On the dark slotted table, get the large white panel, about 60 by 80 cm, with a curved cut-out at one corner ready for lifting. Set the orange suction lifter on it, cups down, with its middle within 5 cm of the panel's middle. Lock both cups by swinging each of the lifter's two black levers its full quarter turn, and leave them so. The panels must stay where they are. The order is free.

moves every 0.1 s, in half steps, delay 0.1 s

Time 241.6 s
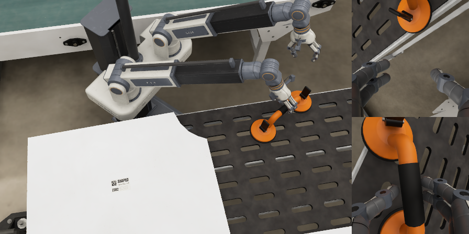C564 R614810412548586483552457426027t500478646i512522648m488523648e562767427 L634787460534593485418537543060t500539646i512462647m488462647e593744478

Rt500507496i500491496m500491496
Rt500518490i500481492m500479492
Rt500529484i500472488m500472488
R495492503m500473489
R493474502i500473489m500473489
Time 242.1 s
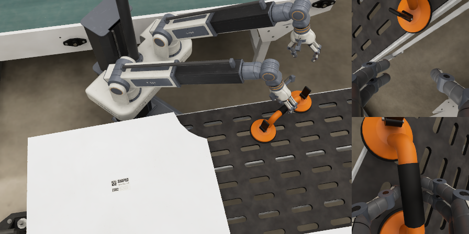C564 R614810412547587483552457426024t500480644i512520646m488520646e562767427 L634787460534593485418537543060t500539646i512462647m488462647e593744478

R490452499t500529485
R470438489500502500500
R444438479 L494496498
R420456467500502500500 L475496486498502499500
R405476461500504500500 L454494471496506499500
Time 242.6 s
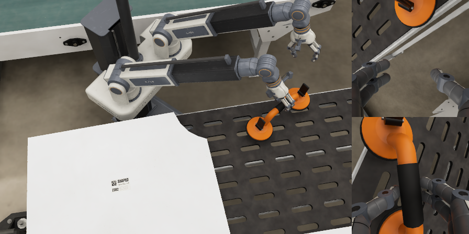C564 R601799406547587483551458425023t500479644i512520646m488520646e553757424 L631787458534593483418538544060t500539646i512462647m488462647e591744478

R400490459500504500500 L434494455496508499500
R400492459500504500500 L422494447496510501500
R398494458500504500500 L415496443494510500500
R400494459500504500500 L414494440494512500500
R400494459500504500500 L412494438494512500500
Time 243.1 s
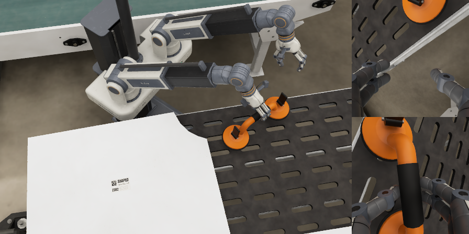C564 R577799395547586481548457423023t500479644i512520646m488520646e529759416 L612786444533591477422540549060t500539646i512462647m488462647e574745470

R400494459499504502500 L411494437493512502500
R400494459499504502500 L410494439493512502500
R400494459500504500500 L412494439494512500500
R400492459500504500500 L412494440494512500500
R400494459499504502500 L412494440493512502500
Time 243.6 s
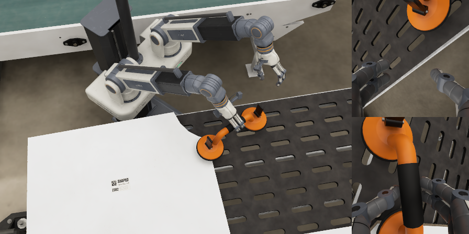C564 R548799382546586480545458421023t500479644i512520646m488520646e506760408 L587786425529590467429543555060t500539646i512462647m488462647e556746460

R402494459499504502500 L412496439493512502500
R402494459500504500500 L412496440493512502500
R400494459500504500500 L411494441493512502500
R399492461500504500500 L411494441493512502500
R401494461499504502500 L414494440493512502500
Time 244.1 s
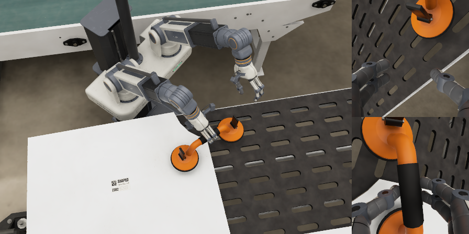C564 R525799371546586478543457420023t500479644i512520646m488520646e484761400 L566785409525588460434545559060t500539646i512462647m488462647e539746450

R402494459499504502500 L414494440493512502500
R402494459499504502500 L414496440493512502500
R401494461500504500500 L414496440493512502500
R401494461500504500500 L414496440493512502500
R402494459499506502500 L414496440493512502500
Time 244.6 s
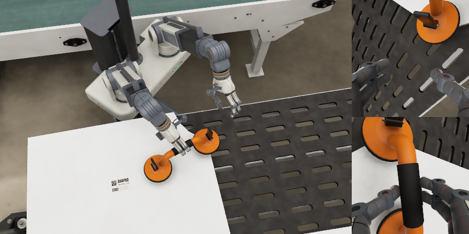C564 R496799358545586477539458418023t500479644i512520646m488520646e463762392 L540784390518586452440548564060t500539646i512462647m488462647e523747439

R402494459 L414496440493512502500
R402494459499504502500 L413496442493512502500
R401494461500504500500 L413496442493512504500
R401492461498504499500 L416494441493512504500
R403492462499504502500 L416494441493512502500
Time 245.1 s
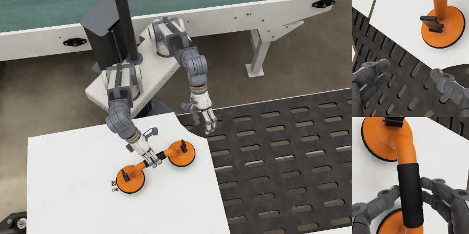C564 R469799346544586475537457417023t500479644i512520646m488520646e442761383 L517784372511583446446551567060t500539646i512462647m488462647e507747427

R404494460499504502500 L414496440493512502500
R407496461499504502500 L414496440493512504500
R412496465499504502500 L415496443494512505500
R423500470500504500500 L417496443494512505500
R436508476500504500500 L418496441493510504500
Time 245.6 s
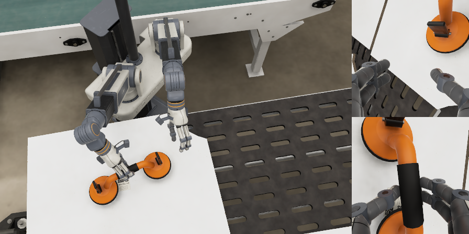C564 R446800335543586474534458416023t500479644i512520646m488520646e423761373 L494784354503581441452553570060t500539646i512462647m488462647e492747414

R455516484 L424496447493510502500
R471522493 L434498455495510503500
R485520500 L448498465495508503500
R495514503 L461496476
R499510504 L478496489498504501500
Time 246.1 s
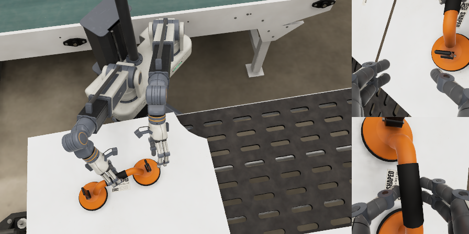C564 R440806333543587473533458416023t500479644i512520646m488520646e418766371 L480784344498579438456555571060t500539646i512462647m488462647e481748404

R501506504
R501504502
hold
hold
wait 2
L503496503
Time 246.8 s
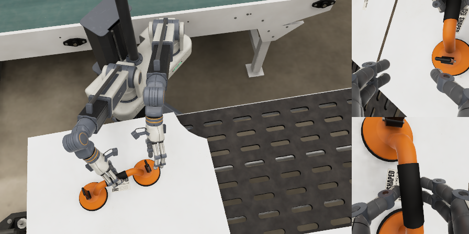C564 R440807333543586473533457416023t500479644i512520646m488520646e418767371 L479784343497578438457555571060t500539646i512462647m488462647e481748404

L505496504
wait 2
L502498501
hold
R499494502500500500500
hold
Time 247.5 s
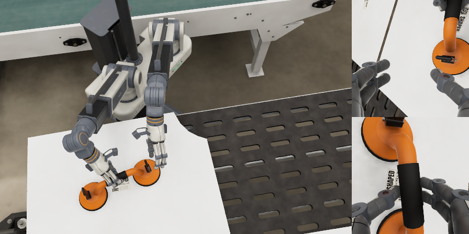C564 R440807333543586473533457416023t500479644i512520646m488520646e418767371 L480784343497578438457555571060t500539646i512462647m488462647e481748404

hold
hold
hold
R501494504
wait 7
R501500502t500522491i500481494m500482494 L496498501
R501504502t500507498i500494499m500495499 L490498499
Rt500499500i500501500m500501500 L483500495
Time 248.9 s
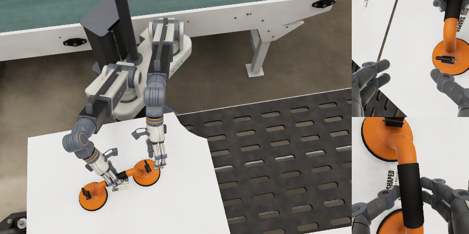C564 R440807333543586473533457416024t500479644i512521647m488521647e418767371 L478784343497578438457555571060t500539646i512462647m488462647e480748403

R499502502t500497500i500502500m500502500 L478504491
R490500499501500502500t500496500i500502500m500502500 L472506487
R475492494503502505500t500495500i500504499m500504499 L469510486
R457482489502502507500t500487501i500514500m500513500 L467518486
R442472484504500507500t500487501i500515500m500514500 L468528488500502500500
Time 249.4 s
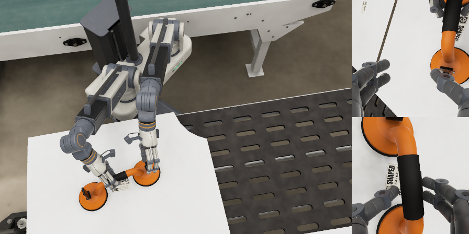C564 R435806331540588474534459415039t500471645i512528646m488527646e415765369 L471787339497578438457555571060t500539646i512462647m488462647e474751399

R431466473505502510500i500511500 L477534493
R431462464506502514500t500495500i500504500 L489534496
R446470452507502517500i500501500 L496530499
R467484444509502519500 L499526502
R488498450506502514500 L501520502
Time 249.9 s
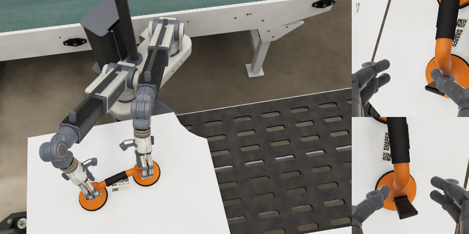C564 R420799320528594479537470412059t500461645i512538647m488537647e407755354 L467796337497578438457555572060t500539646i512462647m488462647e471759398

R504506466503502509500 L501512502
R505506483
hold
hold
hold
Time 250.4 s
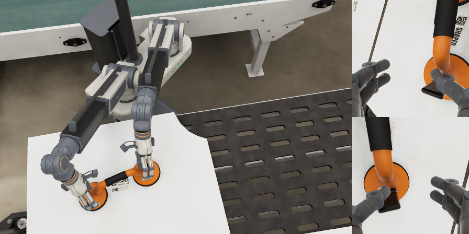C564 R420800315524595481538473412059t500461645i512538647m488537647e409755348 L467798337497578438457555572060t500539646i512462647m488462647e471760398

hold
hold
R505496506
hold
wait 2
R489498495 L514500509
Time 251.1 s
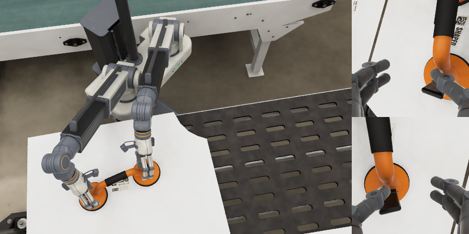C564 R420800315524595481538473412059t500461645i512538647m488537647e410755348 L467798337497578438457555572060t500539646i512462647m488462647e471760398

R476498489 L527500515
R471498487 L535500517
R468498488 L535500517
R466502488 L538502518
R464508487 L536508517
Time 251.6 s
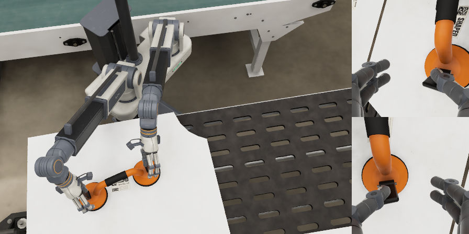C564 R413801311524595481538473411059t500461645i512538647m488537647e403755344 L475799341497578438457555572060t500539646i512462647m488462647e478762402

R466514488 L533512516
R471516491 L527516515
R475518492 L529520515t500501500
R472526489 L533526514
R471532487t500497501 L534532511t500504500
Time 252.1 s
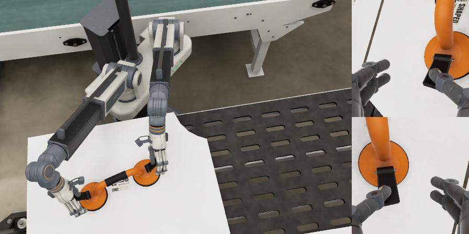C564 R407804309525595482537473411057t500464644i512538647m488537647e398758341 L480802344495577437456555571055t500534645i512462647m488462647e483765405

R471538485 L535538509t500507500
R472544483t500494502 L534544504t500510501
R477544485t500493502 L533546502t500513502
R490532491t500491502 L525536499502502492500t500515503
Rt500495501 Lt500508501
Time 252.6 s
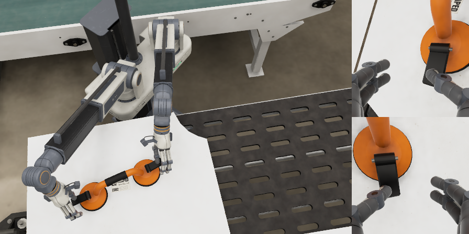C564 R403811307524595482537474411057t500463645i512538647m488537647e395763340 L485809345496578438456554571057t500535644i512462647m488462647e487771407

R503512497 Lt500510502
Lt500511501
R503510497t500491501i500503500m500504500 L502506499t500515501i500497500m500497500
R501496498t500480501i500512500m500512500 L504492499t500525500i500489500m500489500
R501478498t500469499i500520500m500520500 L504472501t500537498i500481500m500481500
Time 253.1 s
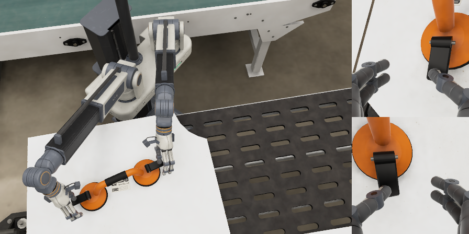C564 R403810307523596482538474411065t500459646i512542647m488542647e395763340 L486808345496578438457555572065t500540645i512458647m488458647e487770407

R497456503t500459495i500525500m500524500 L505452510t500544494i500476500m500476500
R495438511t500471496i500522500m500522500 L509438519t500542488i500474499m500474499
R490428514t500491500i500514500m500514500 L518428531t500514498i500482499m500482499
R485428514t500501502i500509499m500510499 L524426537t500496504
R481434515496500501500t500504502 L526436539t500489507
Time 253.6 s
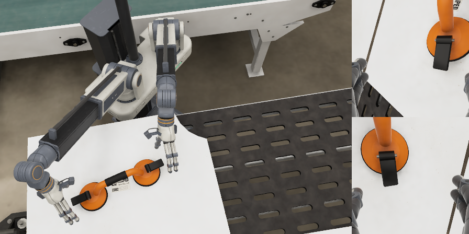C564 R400795308524595481538473412126t500422644i512571647m488572647e392750341 L489792351496578438457555572126t500584641i512426646m488426646e490756411

R480444517491500501500t500502502 L526448537t500491504
R480454517491500501500t500502501 L523460534
R483466514493500502500 L518470529
R491480508 L510484516
hold
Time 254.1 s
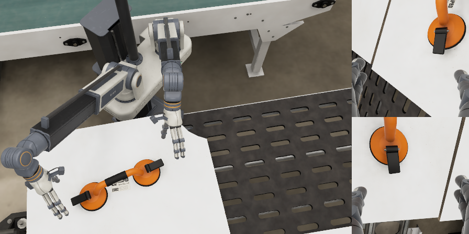C564 R395785311523594475538468413126t500425646i512573646m488574646e389741346 L494783358496578438457555572126t500575645i512426646m488426646e494749417

L501498502
hold
hold
hold
hold
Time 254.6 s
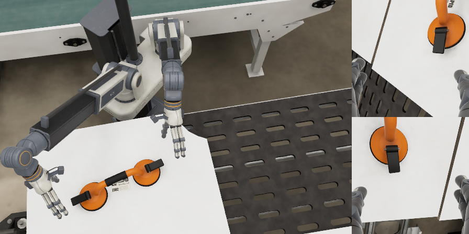C564 R396785311523594475538468413126t500425646i512573646m488574646e389741346 L494783358496578438457555572126t500575645i512426646m488426646e494749417

hold
hold
hold
hold
hold
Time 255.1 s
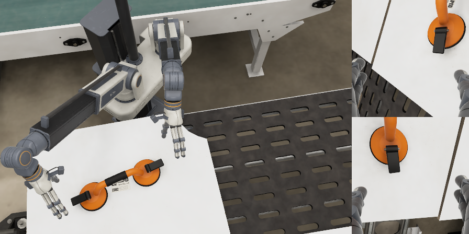C564 R396785311522594475538468413126t500425646i512573646m488574646e389741346 L494783358496578438457555572126t500575645i512426646m488426646e494749417

done
